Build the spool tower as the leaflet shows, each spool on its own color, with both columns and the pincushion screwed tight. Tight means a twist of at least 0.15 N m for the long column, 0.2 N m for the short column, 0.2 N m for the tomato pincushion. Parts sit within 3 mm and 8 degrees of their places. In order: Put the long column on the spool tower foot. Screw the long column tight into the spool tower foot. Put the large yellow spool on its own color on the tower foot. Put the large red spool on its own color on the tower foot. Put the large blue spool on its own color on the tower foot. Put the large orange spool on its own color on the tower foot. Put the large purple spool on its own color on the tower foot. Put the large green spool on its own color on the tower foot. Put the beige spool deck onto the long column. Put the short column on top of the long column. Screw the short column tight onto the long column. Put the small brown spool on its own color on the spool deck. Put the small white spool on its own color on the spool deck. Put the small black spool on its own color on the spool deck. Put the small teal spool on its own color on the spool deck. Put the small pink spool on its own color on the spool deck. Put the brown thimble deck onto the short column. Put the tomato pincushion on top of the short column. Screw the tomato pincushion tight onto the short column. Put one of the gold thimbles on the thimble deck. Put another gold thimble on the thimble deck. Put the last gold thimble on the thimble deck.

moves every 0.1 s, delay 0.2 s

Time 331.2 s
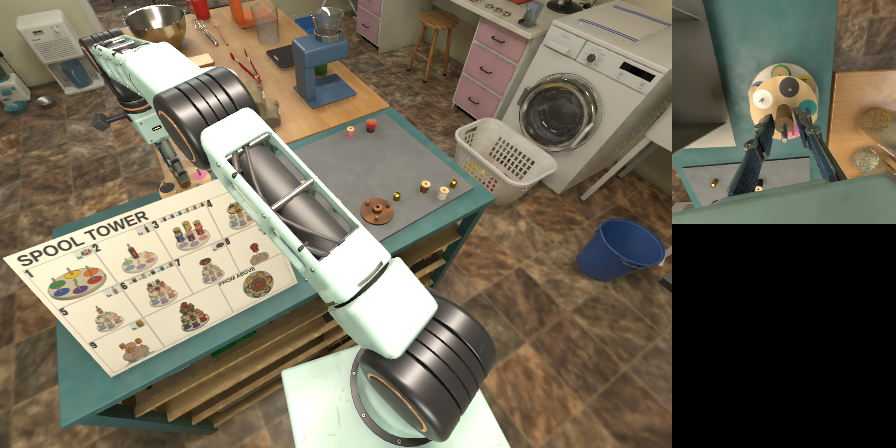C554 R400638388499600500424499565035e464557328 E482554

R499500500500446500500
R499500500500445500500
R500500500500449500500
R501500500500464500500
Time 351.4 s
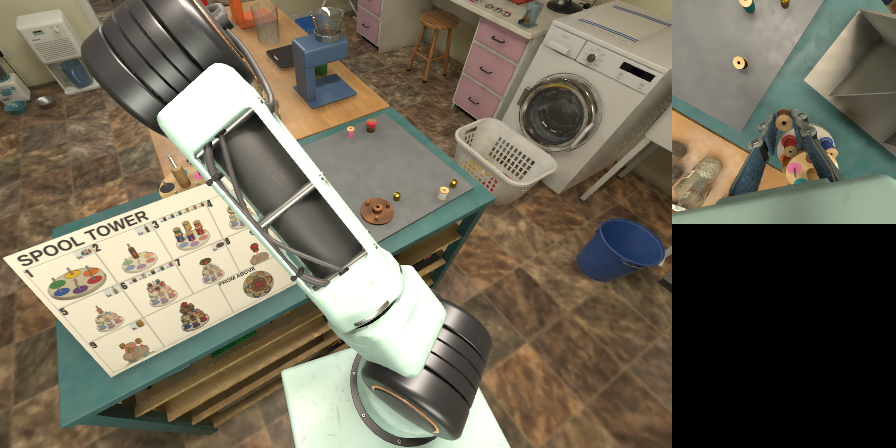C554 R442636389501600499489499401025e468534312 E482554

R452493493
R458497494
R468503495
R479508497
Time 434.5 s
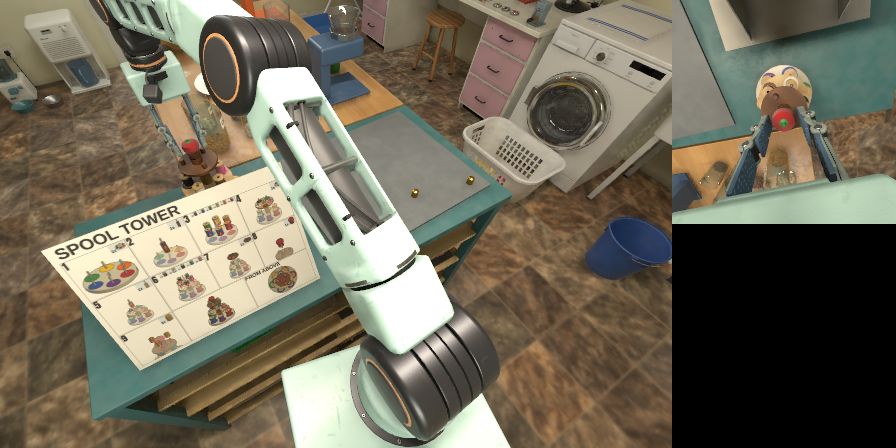C554 R413619391500600499420500440046e479545333 E482554

R500502501500500500500e504504505
R499502500500518500500
R499502500500536500500
R500502500500547500500
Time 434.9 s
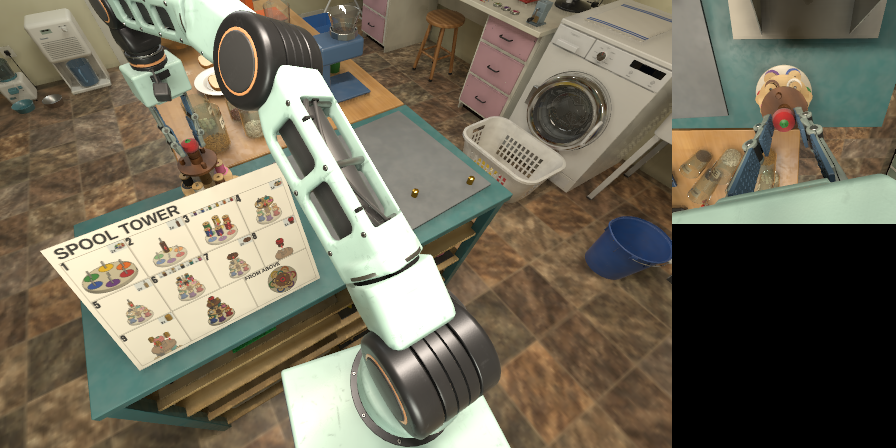C554 R413619391500600500427500432037e481546335 E482554

R500502500500553500500
R500502500500555500500
R499502500500555500500
R499502500500555500500
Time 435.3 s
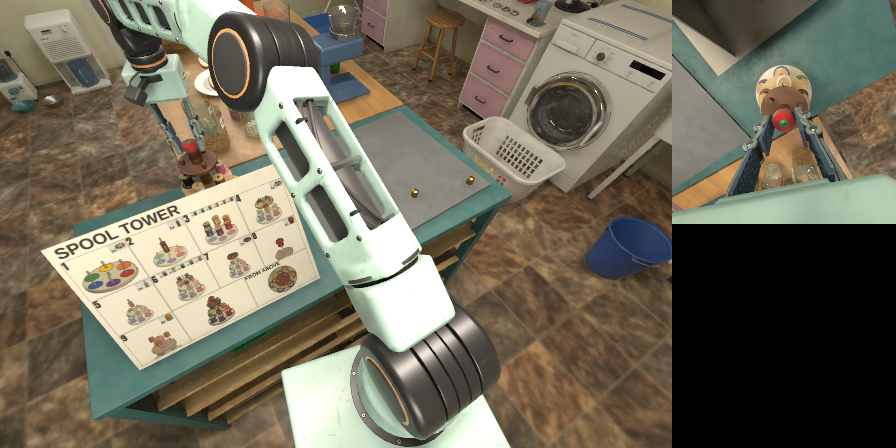C554 R413619391500600500401500486036e480545334 E482554

R499502500500555500500
R500502500500556500500
R500502500500555500500
R500502500500556500500
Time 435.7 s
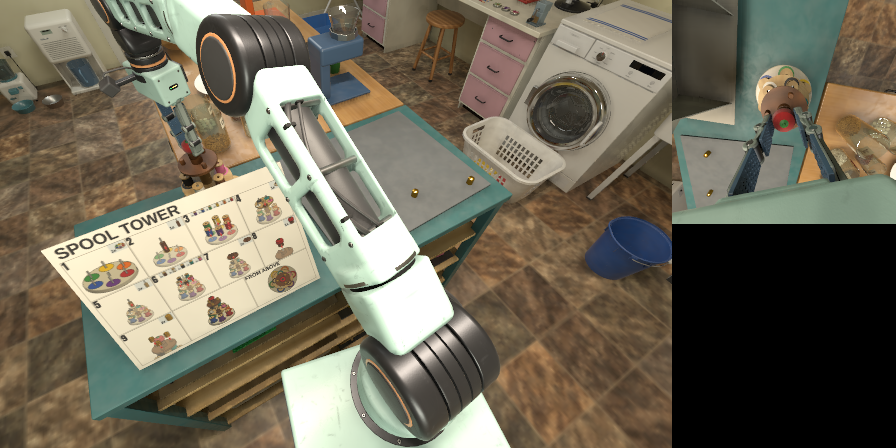C554 R413619391499600500430500572036e477544331 E482554

R500502500500555500500
R500502500500555500500
R499502500500555500500
R499502500499555500500
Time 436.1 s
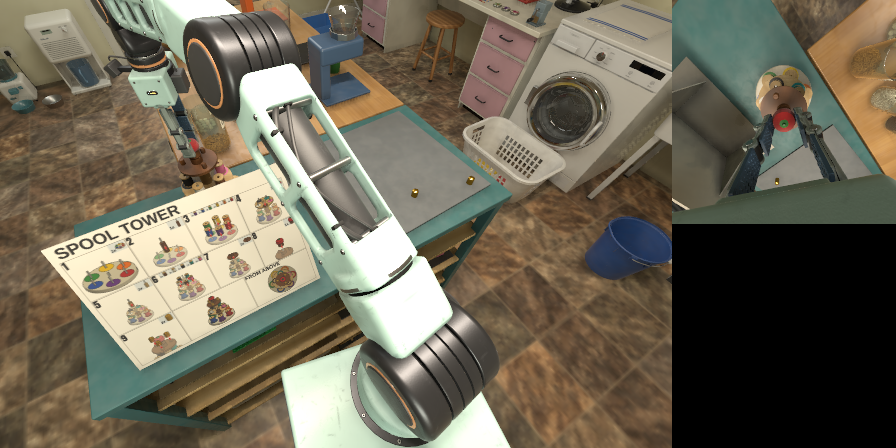C554 R413619391499600500495499600036e476543329 E482554

R500502500499555500500
R500502499500556500500
R500502499500555500500
R499502499500556500500
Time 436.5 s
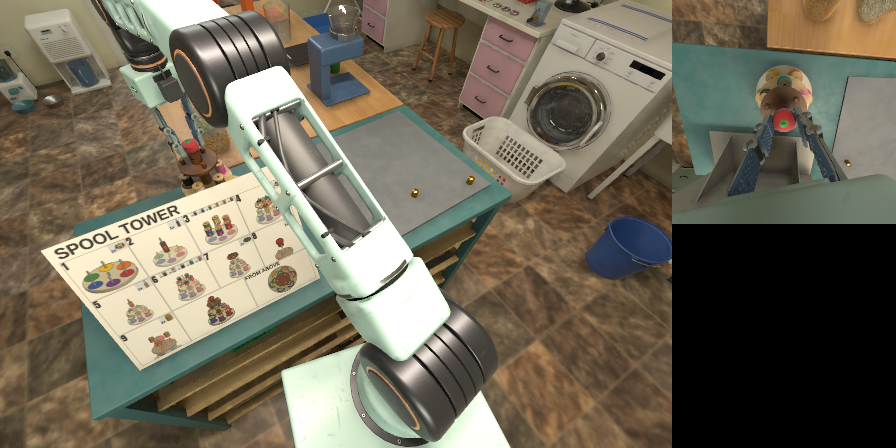C554 R413619391500600501578500563036e473543327 E482554

R499502499500555500500
R499502500500554500500
R499502500500555500500
R499501500500556500500
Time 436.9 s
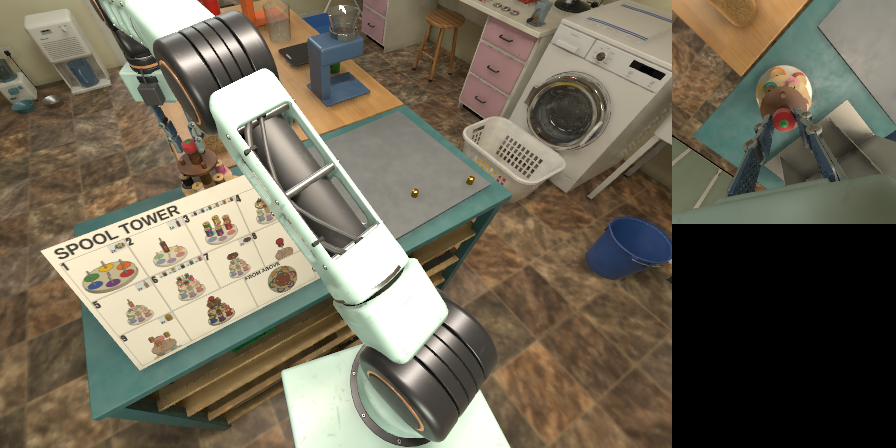C554 R413619391500600501599500485036e470543325 E482554

R500501500500555500500
R500502499500555500500
R500502499500554500500
R499502500500554500500
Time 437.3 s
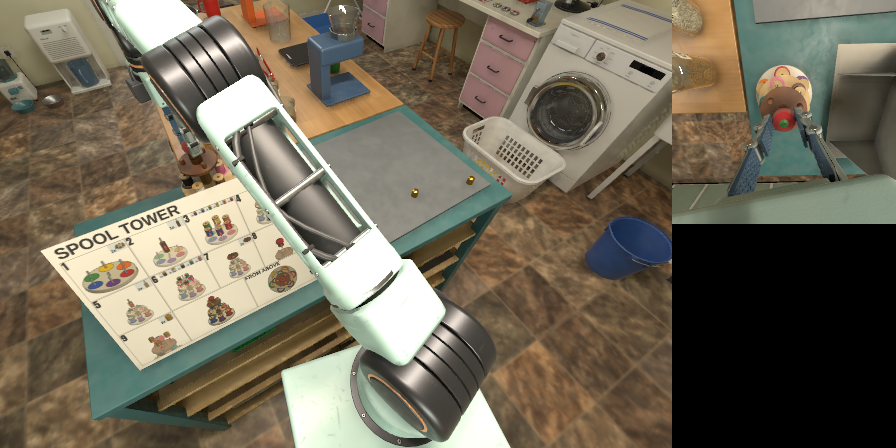C554 R413619391501600500554500416036e468544323 E482554

R499502500500554500500
R499502500500554500500
R499502500500552500500
R499502500500540500500
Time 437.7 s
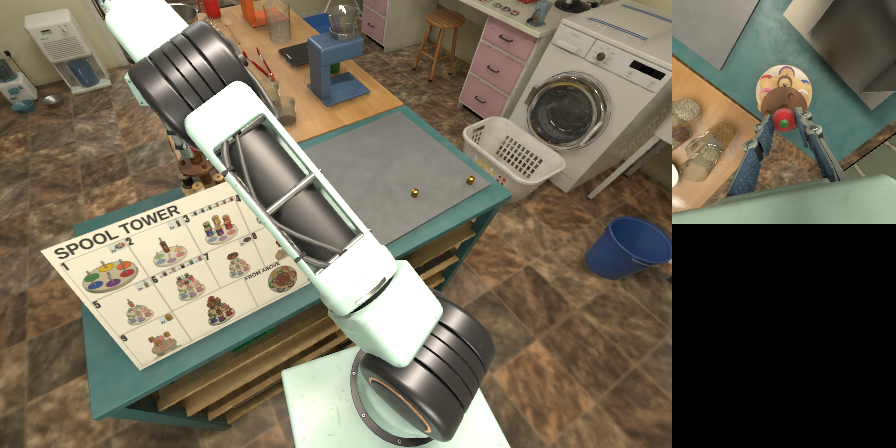C554 R413619391500600500485500401036e466545322 E482554

R499502500500527500500
R500503499500521500500e492504494
R500502500500515500500e488506491
R499502500500507500500
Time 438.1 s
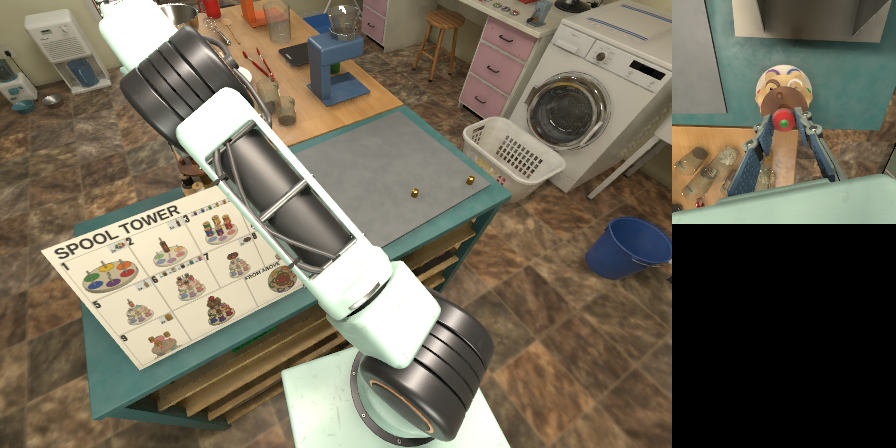C554 R413619391500600500431500428036e464545320 E482554

hold
hold
R499501500500500500515
R499500500500497500509
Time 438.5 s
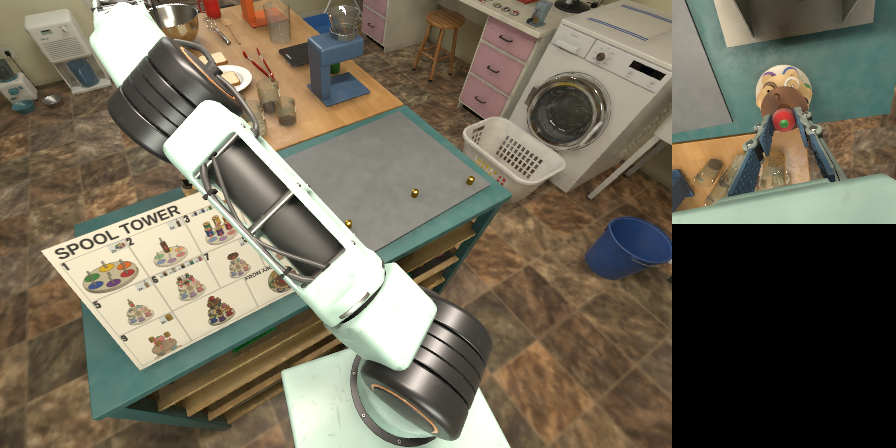C554 R413619391500600500421500438036e461547318 E482554

R500499500500481500500
R500499500500465500500
R500500500500454500500
R500500500500449500500
